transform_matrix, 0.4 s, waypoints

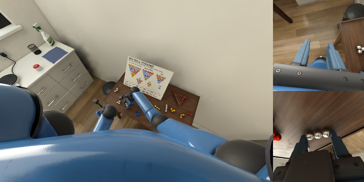R 400 153 21, -22 35 -91, -84 -54 0, 56. L 268 304 190, 19 57 -80, 77 -59 -25, 40. Base. Head 9 62. Camera 94 10 903, 47 7 -88, 15 -99 0
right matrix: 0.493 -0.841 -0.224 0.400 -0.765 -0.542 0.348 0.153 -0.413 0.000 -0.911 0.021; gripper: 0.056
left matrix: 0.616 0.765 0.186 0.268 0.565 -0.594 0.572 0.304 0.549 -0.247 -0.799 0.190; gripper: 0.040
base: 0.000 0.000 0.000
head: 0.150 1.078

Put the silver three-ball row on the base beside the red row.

right matrix: 0.498 -0.841 -0.211 0.408 -0.772 -0.541 0.333 0.122 -0.395 -0.003 -0.919 0.055; gripper: 0.046
left matrix: 0.616 0.765 0.186 0.268 0.565 -0.594 0.572 0.304 0.548 -0.247 -0.799 0.190
